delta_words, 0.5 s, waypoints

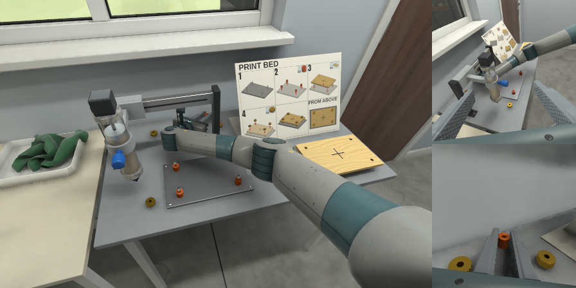R -38 553 749, 41 26 87, 90 0 -43, 19. L -383 183 181, 71 44 55, 62 0 -79, 110. Base. Head -14 44. Camera 573, 0 70 72, 100 0 0

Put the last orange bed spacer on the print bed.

R left 31 up 59 near 168 ccw 33 tipleft 6 close 19 L right 0 B500500500
